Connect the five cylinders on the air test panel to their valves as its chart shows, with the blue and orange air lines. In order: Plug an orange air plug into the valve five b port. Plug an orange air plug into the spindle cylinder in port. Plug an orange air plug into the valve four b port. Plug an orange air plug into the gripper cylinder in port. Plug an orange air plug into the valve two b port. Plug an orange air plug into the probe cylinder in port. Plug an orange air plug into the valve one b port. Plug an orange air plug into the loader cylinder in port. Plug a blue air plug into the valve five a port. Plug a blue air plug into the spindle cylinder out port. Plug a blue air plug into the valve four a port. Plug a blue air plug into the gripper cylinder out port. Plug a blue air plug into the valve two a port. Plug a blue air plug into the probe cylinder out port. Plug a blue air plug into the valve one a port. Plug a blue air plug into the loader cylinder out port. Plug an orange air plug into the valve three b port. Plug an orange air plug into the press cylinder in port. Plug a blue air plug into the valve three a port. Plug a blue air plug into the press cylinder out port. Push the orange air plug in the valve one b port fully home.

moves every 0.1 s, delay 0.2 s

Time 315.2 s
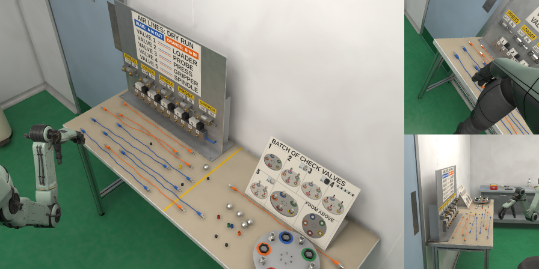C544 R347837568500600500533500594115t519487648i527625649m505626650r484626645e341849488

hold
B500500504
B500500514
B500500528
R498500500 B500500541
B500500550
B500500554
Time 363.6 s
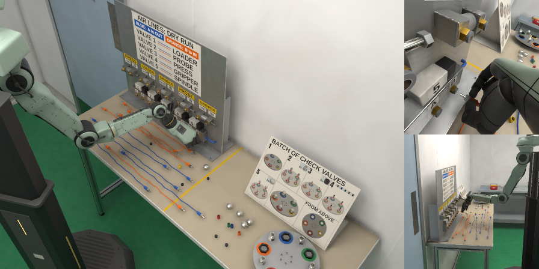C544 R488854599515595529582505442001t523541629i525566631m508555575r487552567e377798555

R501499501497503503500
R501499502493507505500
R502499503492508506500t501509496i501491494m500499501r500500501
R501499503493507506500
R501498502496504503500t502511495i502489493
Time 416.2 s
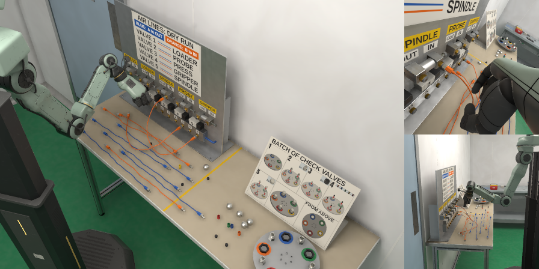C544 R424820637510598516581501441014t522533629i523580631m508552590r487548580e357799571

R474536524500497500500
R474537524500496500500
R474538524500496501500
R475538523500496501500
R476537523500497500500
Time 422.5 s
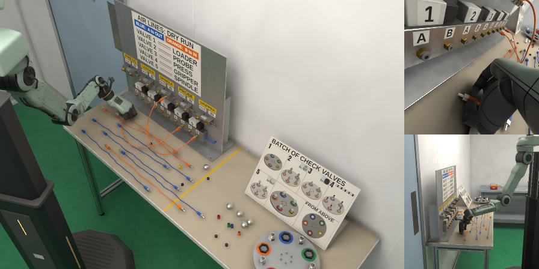C544 R400870664508599515589500454003t523540628i525569631m508554576r486552568e350794584

Rt500498499
Rt499500500i500502500m500499503r500499503
R500500501t499501500i499502500m500499507r500499506
Rt499502501r500499506
R500501502m500500507r501499506
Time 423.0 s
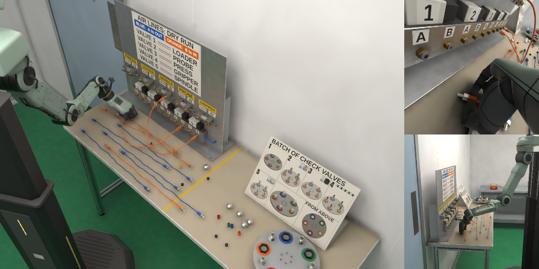C544 R400870664508599515589500454006t522538628i524573631m508553579r486551570e350794584

Rt500501500m500500503r501498505
Rm500500503r501498504
R500501500t500501500i500498500m500499505r500498504
Rt501504500i501495500
hold
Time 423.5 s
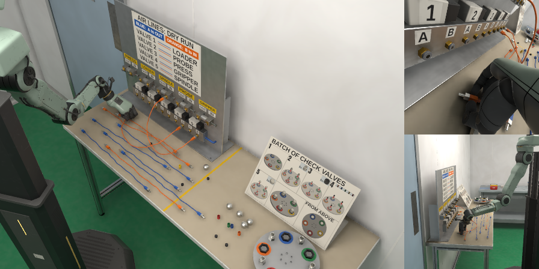C544 R400870664508598515589500454004t522540628i524573631m508553586r487549578e350793584

Rt500499500i500500499
Rt501506497i501494496m500500498r500501498
Rt501513493i502488492m500499496r500500496
Rt502518491i503483491
Ri503485492m500500496r500500496
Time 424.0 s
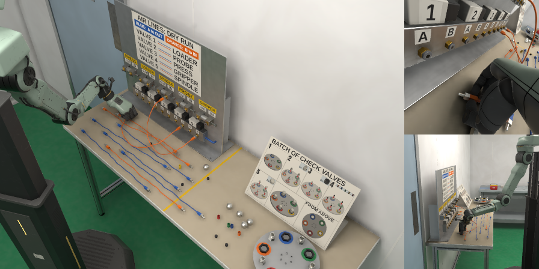C544 R400870664508599515589500454000t522542628i524570629m508552588r487549578e350793584

Ri503485493m500500496r500500497
R500497500t503517491m500500496r500500497
R500493499m500500496r500501497
R500489498m500500496r500501497
R500487496
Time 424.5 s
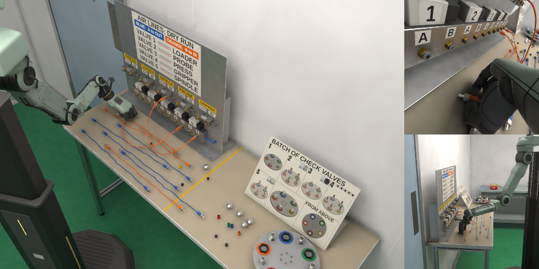C544 R400869664508599515589500454000t521542628i526568629m508552581r487548573e350794584

R500487495m500501497r500501497
R500489496
R501493498
R501498500t504518490m500501498r500501498
hold
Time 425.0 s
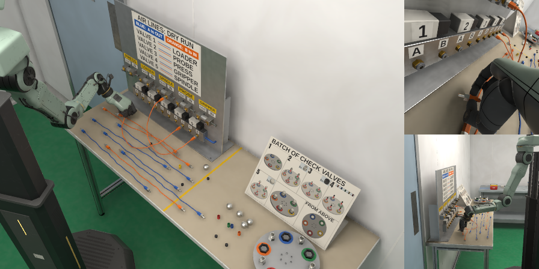C544 R400863662508598515589500454000t522542628i526568629m508553577r487550569e349796580

hold
R498502504500499500500
R497505508500498500500
R496510512500496500500
R496513513501495500500
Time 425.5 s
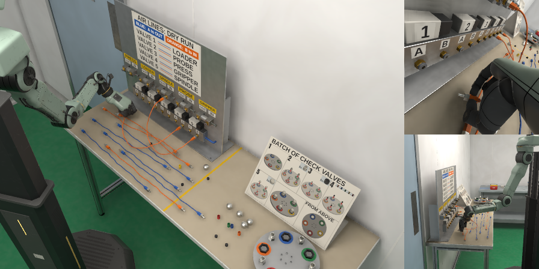C544 R400864664508599515589500455000t522542628i526568629m508554576r487551567e349795582

R497512508
R499509503t503514493i501489495r500501500
Rt501505498i500496499r500501500
R500501499t500499500i501500500r500499500
Ri501500500r500499500
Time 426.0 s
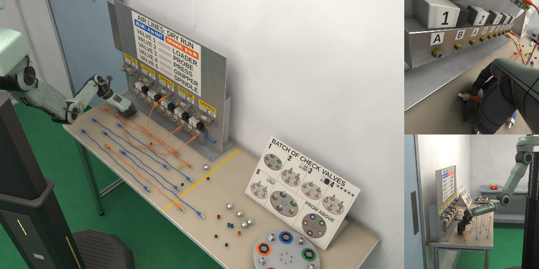C544 R399869668507598516591500459000t522542628i525569630m508554576r487552567e349793585

Rt500500499i500500499
Rt500500499i499501499
Rt500498499i499503499
Rt500494501i499506500m500499504r500499503
Rt501494501i499507501m500498508r500499506
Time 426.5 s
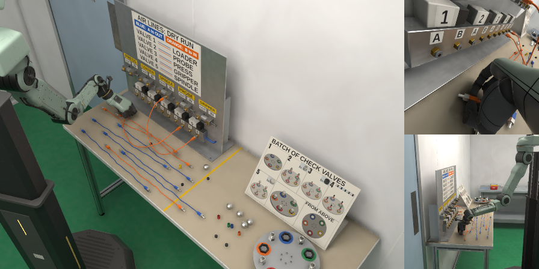C544 R399869668507598516591500459004t522540628i525571629m508554576r487551567e349793585

Rt501497500i499504501m500498509r500497508
R500499500m500500507r500499507
R500494500t500501500m500501506r500499506
R500488499
R498484495
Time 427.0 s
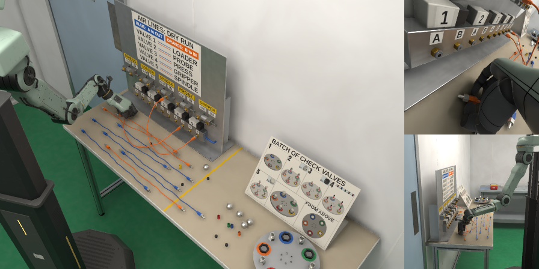C544 R399868668507598516591500459010t522535628i524577630m508552586r487548577e349793584

R496484491i499500500m500500501r500500501
R496491493m500500501
hold
hold
hold
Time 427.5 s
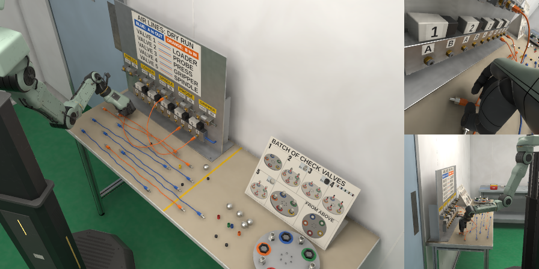C544 R397862665507598517591500459010t522536629i523577630m508552589r487548579e348796580

hold
hold
R503505504496497501500
R505511508493495502500
R504513507
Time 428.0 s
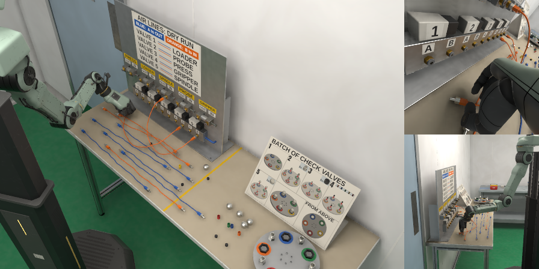C544 R398863665507599514592500461010t522536629i523577630m508552589r487548579e348795582

R501512503499499500500
R499509500500499500500
R499506499
R500504499
hold
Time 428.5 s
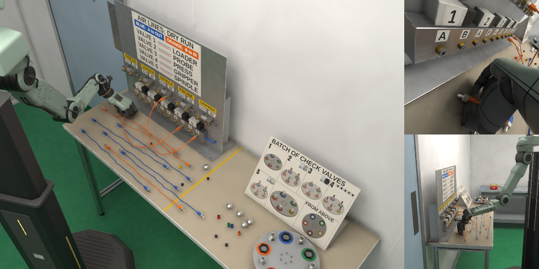C544 R399869667505599510593499464010t522536629i523577630m508552589r487548579e350792586

hold
Rt500501500i500499500
Rt500504500i501496501
hold
Rt500504500i501495500
